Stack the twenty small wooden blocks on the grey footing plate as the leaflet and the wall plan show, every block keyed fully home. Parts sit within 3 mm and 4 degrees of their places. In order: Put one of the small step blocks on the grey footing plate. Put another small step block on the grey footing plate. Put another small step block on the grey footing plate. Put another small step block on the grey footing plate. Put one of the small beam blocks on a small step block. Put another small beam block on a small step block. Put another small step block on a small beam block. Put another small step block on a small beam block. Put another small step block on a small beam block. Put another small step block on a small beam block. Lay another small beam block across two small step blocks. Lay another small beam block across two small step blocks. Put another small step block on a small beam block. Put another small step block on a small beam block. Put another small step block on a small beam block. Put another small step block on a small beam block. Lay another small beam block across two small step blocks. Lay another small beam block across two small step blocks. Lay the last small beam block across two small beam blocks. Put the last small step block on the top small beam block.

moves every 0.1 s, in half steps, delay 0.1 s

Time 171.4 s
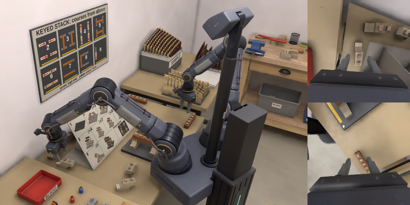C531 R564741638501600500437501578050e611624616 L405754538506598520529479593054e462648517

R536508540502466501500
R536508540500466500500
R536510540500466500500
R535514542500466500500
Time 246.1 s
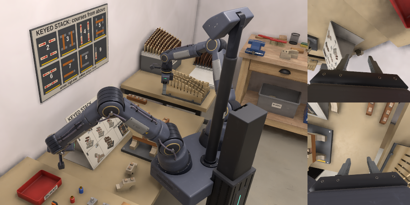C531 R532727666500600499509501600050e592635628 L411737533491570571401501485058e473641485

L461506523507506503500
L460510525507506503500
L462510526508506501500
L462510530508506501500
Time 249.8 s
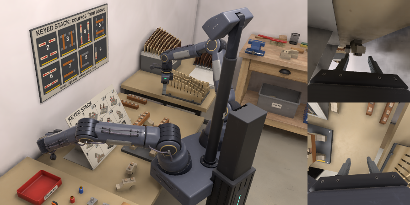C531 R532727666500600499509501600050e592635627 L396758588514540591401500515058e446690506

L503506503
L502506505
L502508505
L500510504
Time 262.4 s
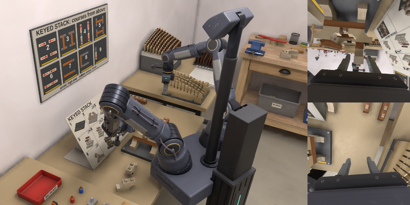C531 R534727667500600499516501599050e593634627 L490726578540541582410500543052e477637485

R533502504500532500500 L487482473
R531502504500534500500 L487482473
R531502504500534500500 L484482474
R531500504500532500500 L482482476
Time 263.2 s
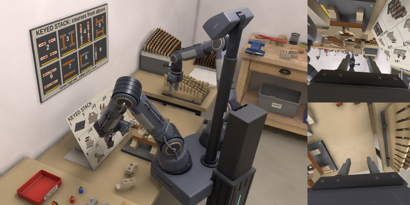C531 R547728669500600499560501580050e598630624 L483719568540541582410500543052e488629485

R532500506500532500500 L492490488
R533500504500532500500 L495494491
R533500504500532500500
R531502504500534500500 L501498498
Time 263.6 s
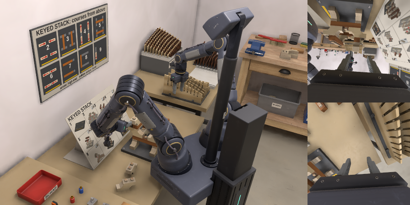C531 R555729670500600499580501560050e601629622 L480716565540541582410500544052e490628485

R531502504501532498500
R529500503501530498500
R527500502500526500500
R523500501500522500500
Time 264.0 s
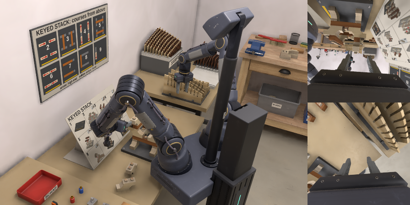C531 R561729671500600500592500539050e603628621 L480716565540541582410500544052e490628485

R517500500500516500500
R511500500500510500500
R506500500500506500500
hold
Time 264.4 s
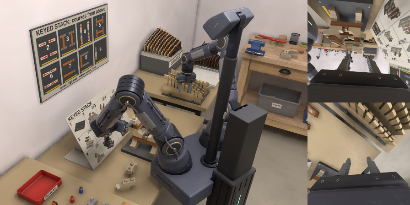C531 R564730672500600500596500526050e604627620 L480716565540541582410500543052e490628485

hold
hold
B500499502
B500496510
B500491520
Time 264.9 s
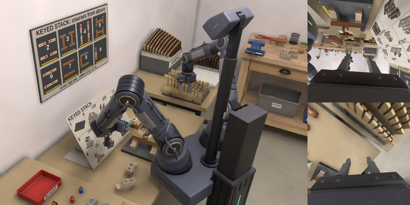C531 R564730672500600500597500525050e604627620 L480716564539541582410500543052e490628485

B501486531
B501482540
B502478550
B502475557
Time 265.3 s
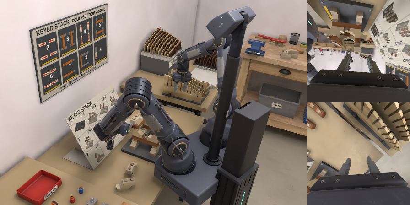C531 R556730674500600500594500534050e600627626 L481716559532541585406500535052e498628481

B502471566
B503468571
B503467574
L500500500 B503466579
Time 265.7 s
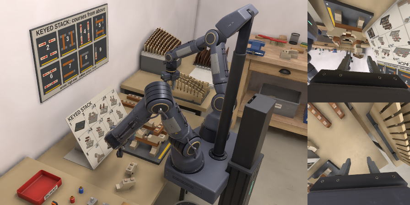C531 R537730676500600500586500551050e589627637 L486716549515541590401500517052e517628475

B503466578
B504465579
B504466578
B503468573
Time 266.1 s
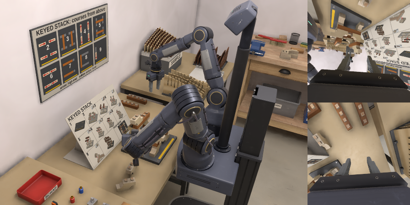C531 R514730673500600500571500570050e574627648 L494716537493541591400500492052e542628474

B502469569
B502473561
B502476556
B502480546
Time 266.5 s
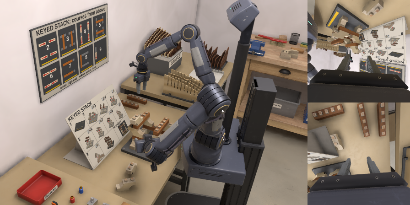C531 R495730666500600500555500584050e558627654 L504716530474541587404500472052e564628477

B501483537
B501488527
B500493517
hold
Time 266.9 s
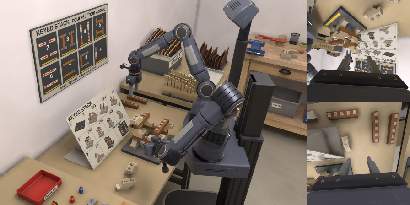C531 R484730661500600500545500590050e549627656 L509716526464541584408500461052e576628481

hold
hold
hold
R502500501500500500525
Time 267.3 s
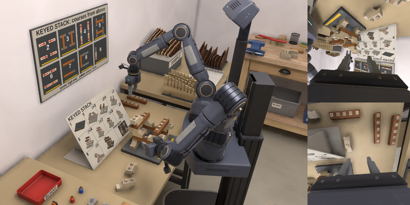C531 R484730660500600500544500590050e548627656 L510716525463541583408500460052e577628481

R500502500497500501500 L501502503496502500500
R498506499 L499508504491504501500
R496512499495500502500 L495512507486508499500
R495518496492500503500 L492516510479512498500
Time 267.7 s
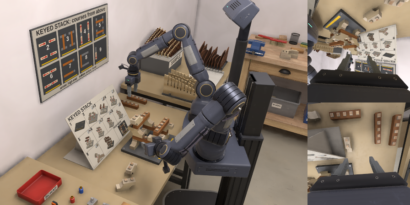C531 R483731659500600498544502590072e548628656 L509717526465545582408498462052e577628481

R493524495491500505500 L491522512475514499500
R491528494489500506500 L490528513470516499500
R489528496489500506500 L490528513470516499500
R487528495489500506500 L489526513468516498500
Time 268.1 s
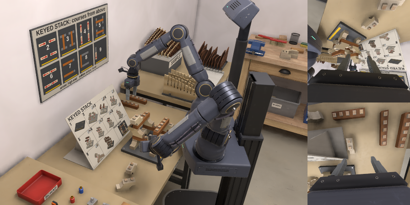C531 R481736658497600492543509590075e546630658 L507722528474559576404494472052e574628482

R488530493489500506500 L487526512468518498500
R490530494489502506500 L489526511468516498500
R491530494490502505500 L487526510468516498500
R491530494492500503500 L487524510470516499500
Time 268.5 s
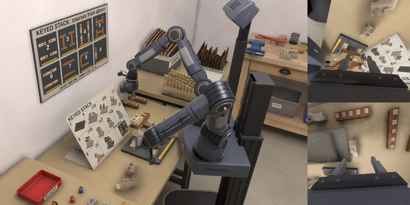C531 R478743657492598483543519588075e542634662 L504729531485578561401490488052e568628484

R492530493494500504500 L486524509470516499500
R495532491497500503500 L484524509468516498500
R498530493497500503500 L486524509468518498500
R498526495 L486524509468518498500
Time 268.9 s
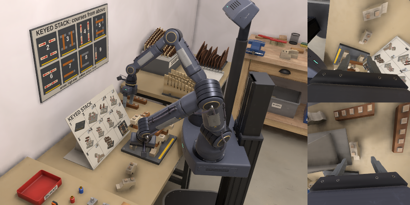C531 R476751655490597479543523587075e538638664 L500735534492590543401490503052e560629487

R498522495 L486524507468516498500
R498516495 L487524506468516498500
R501510496 L487522506468516498500
R503506499 L486524509470516499500
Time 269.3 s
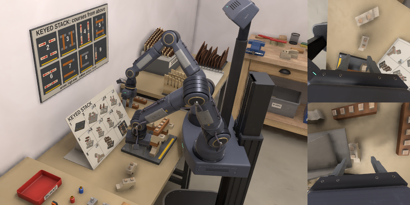C531 R475755654489597478543524587075e536641665 L497741535498598521402494518052e549629494

L483534510472516500500
L484546513477514499500e439524540
R501498498 L487550510485508500500
L493546508491504501500
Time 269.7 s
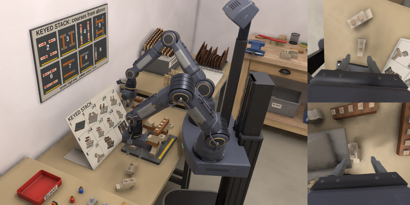C531 R475756655489597478543524587075e535641665 L493748538500600504404499529052e537632503

L496534505
L499522504
hold
hold
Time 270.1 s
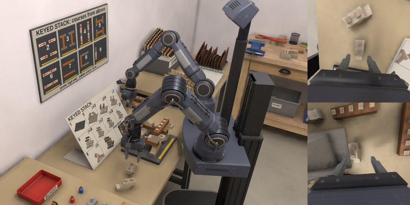C531 R475756654489597478543524587075e535641665 L491756539500600500405500530052e530636507

L503498499
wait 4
R501498496 L501500496
hold
hold
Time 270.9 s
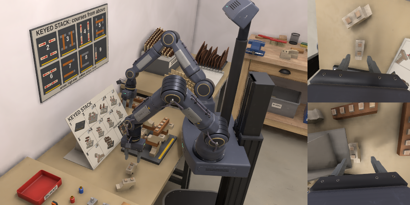C531 R475756654489597478543524587075e535641665 L492756539500600500405500530052e530637507

L502498501
hold
L502500501
L502504501
L502508501
L500510500
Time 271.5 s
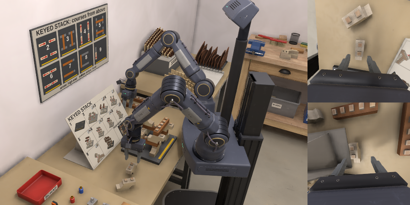C531 R475756654489597478543524587075e535641665 L492757539500600500405500530052e530637508

L500510500500498500500
L500510500
L502510501
L502510501
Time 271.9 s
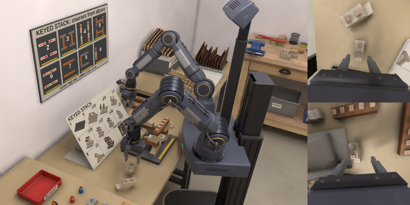C531 R475756654489597478543524587075e535641665 L491759539500600500405500530052e528638508

L502510501
L500510500502500501500
L500510500
L503510499
